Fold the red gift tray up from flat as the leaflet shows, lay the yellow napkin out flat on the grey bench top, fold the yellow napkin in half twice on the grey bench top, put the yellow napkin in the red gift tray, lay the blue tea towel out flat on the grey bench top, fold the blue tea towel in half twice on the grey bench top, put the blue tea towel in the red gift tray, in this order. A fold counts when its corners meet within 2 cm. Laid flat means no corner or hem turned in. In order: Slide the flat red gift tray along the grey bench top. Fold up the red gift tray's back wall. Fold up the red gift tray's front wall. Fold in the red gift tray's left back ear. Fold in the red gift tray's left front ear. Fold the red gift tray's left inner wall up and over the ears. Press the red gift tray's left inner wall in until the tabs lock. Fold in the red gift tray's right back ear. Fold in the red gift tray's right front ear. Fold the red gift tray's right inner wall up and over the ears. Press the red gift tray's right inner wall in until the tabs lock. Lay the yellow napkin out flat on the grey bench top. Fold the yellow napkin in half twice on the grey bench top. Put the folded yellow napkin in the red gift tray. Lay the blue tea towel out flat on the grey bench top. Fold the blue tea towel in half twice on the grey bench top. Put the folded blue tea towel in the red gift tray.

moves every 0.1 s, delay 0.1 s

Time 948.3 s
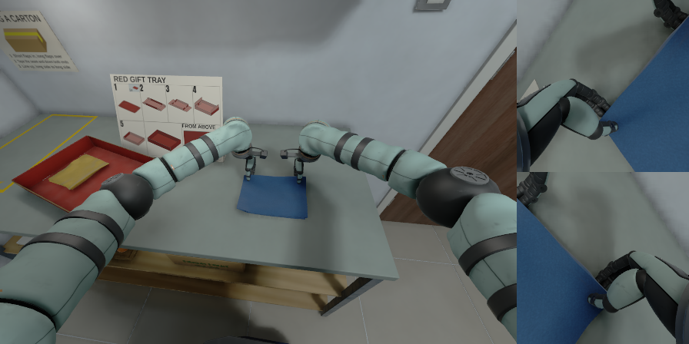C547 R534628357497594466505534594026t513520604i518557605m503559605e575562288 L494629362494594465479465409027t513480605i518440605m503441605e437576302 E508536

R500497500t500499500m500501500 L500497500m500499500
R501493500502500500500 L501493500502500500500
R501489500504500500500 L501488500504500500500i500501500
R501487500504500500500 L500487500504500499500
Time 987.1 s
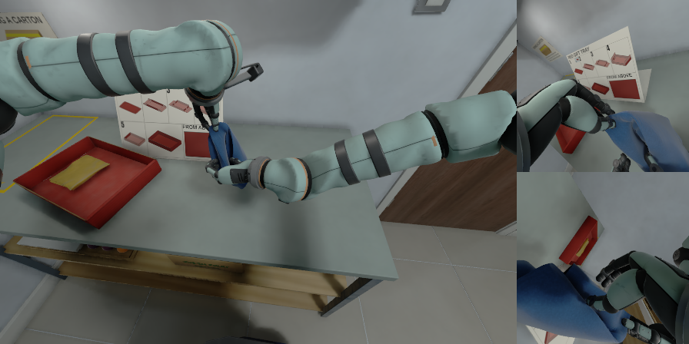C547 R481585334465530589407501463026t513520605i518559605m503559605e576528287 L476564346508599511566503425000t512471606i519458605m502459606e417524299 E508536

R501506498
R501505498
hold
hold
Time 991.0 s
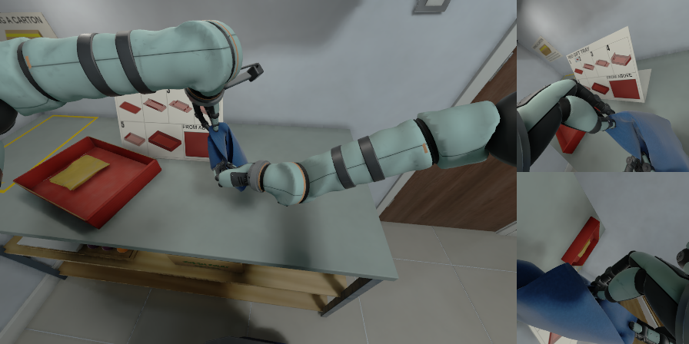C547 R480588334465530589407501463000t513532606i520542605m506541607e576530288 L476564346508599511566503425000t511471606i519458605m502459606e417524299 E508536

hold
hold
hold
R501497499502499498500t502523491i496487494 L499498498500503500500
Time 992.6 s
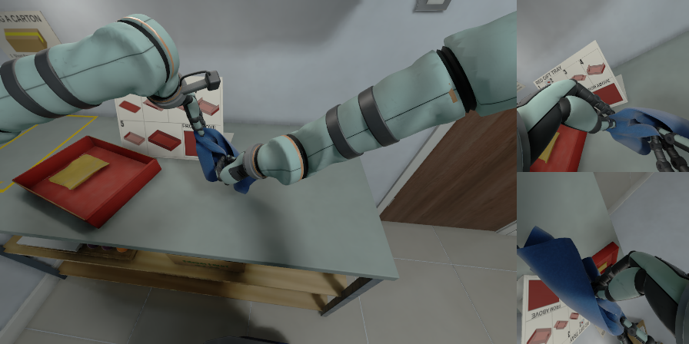C547 R483581332463529588426548453000t513532606i520541605m506541607e562503278 L470564341516599499520496402000t512470605i519458605m502460606e397537290 E508536

R502496498503498493500 L498498496499507499500
R501497498
L501498499500501500500
L501498499500501500500
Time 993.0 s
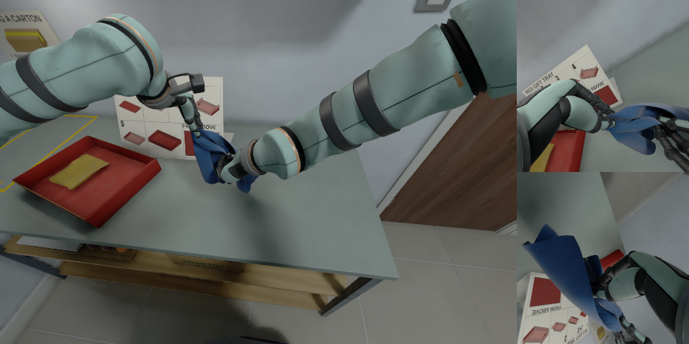C547 R483580332463530588431555453000t513532606i520541605m506541607e559501276 L469564340517598497511495401000t512470605i519458605m502461605e396538289 E508536

hold
hold
R501498498
hold
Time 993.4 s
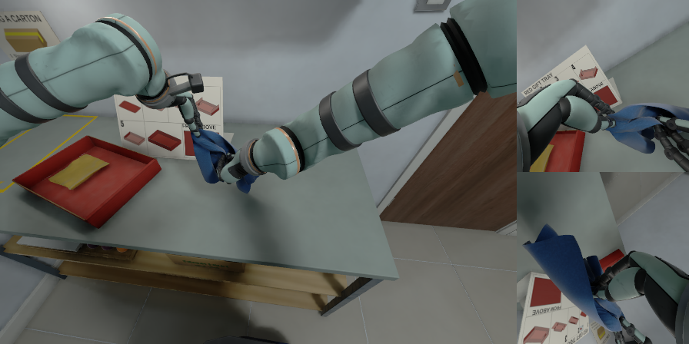C547 R483580332464530588431555453000t513532606i520541605m506541607e559501276 L469564340517598497510495401000t512470605i519458605m502461605e395538289 E508536

hold
hold
R502497499501499497500 L502499499t502478491i497513494m502505497
R502495500502498494500 L502501500t501490496i498502498m501497499
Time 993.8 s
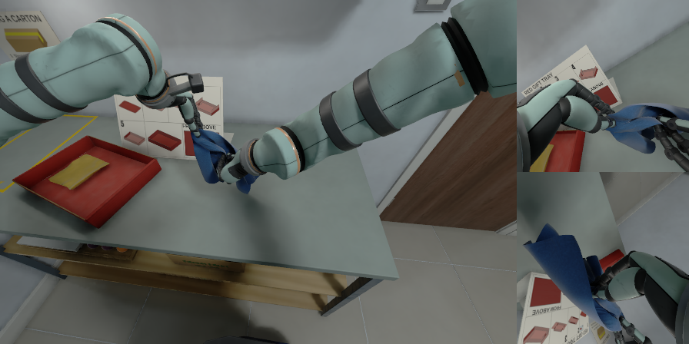C547 R483579332464530588431556453000t513532606i520541605m506541607e558500275 L469564340517598497510495401000t512470605i519458605m502461605e395538289 E508536

R502495500503497494500 L502501500t501507499i499486501m500483501
R502495499503497494500 L502501500t500515499i500481500m500478500
R503495500503498493500 L502501500t500518500i499481499m501480500
R503494500503498493500 L501501499t500512500
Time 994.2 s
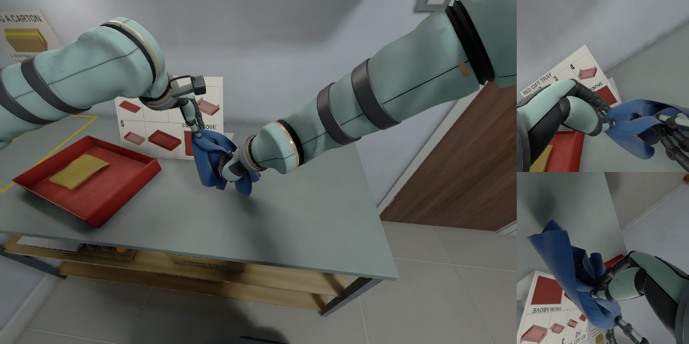C547 R484578333463530588439564453000t513532606i520541605m506541607e555497273 L469565340517598497510495401020t513477604i518445606m502444606e396539289 E508536

R505491500503498492500 L495500499501503498500t500505500i500495500m501496500
R508488501503498490500 L488500500501506496500
R510487501502498489500 L485499501501506496500
R510487501502498489500 L485498502501506496500
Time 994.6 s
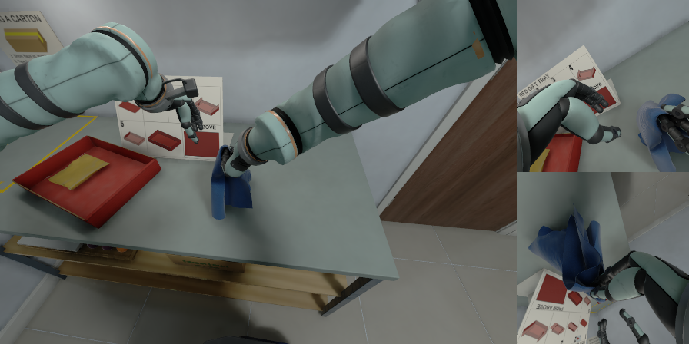C547 R486575333464531588449572454000t513532606i520541605m506541607e553493270 L467566341520598497506495400036t513485604i518436605m504436605e392540286 E508536

R510487501502498490500 L486499502501507495500
R510487501502498490500 L487499501502507495500
R511487501502498489500 L486499501502506495500
R511486501502499489500 L485499501501506495500
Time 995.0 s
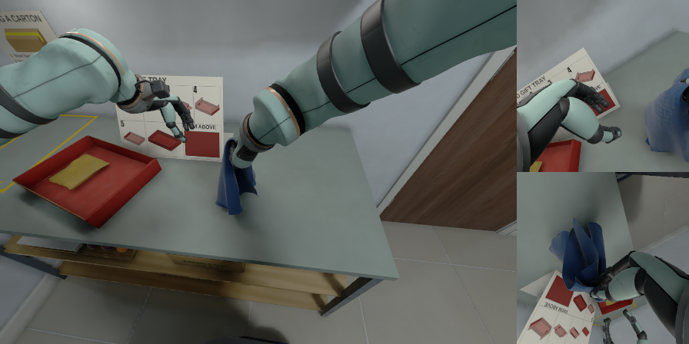C547 R490570334466534588463581454000t513532606i520541605m506541607e552489265 L460566342527596496495497400036t513485604i518437606m504437605e386542279 E508536

R510486501502499490500 L486499501501506496500e491507488
R510487501502498490500e500497496 L488498501501506496500
R507491501 L493499500501504497500
R503497500501500498500
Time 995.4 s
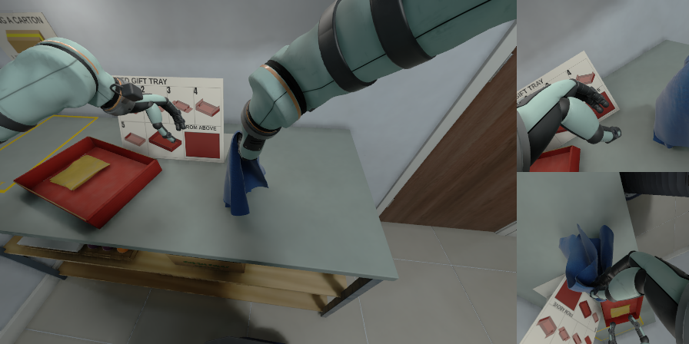C547 R495564336469537588478587456000t513532606i520541605m506541607e552486262 L454566343533594495485500401036t513485604i518437606m504437605e381545273 E508536

hold
hold
hold
R501498499
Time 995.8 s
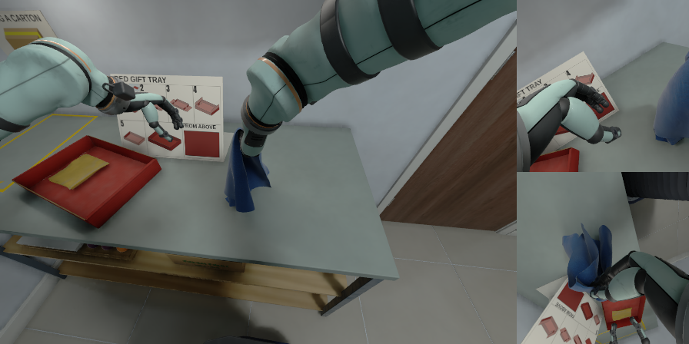C547 R495564336470537588479587456000t513532606i520541605m506541607e551485261 L454566343534594495484500401036t513485604i518437606m504437605e381544272 E508536

R501498499 L500498499
hold
L501498499
hold
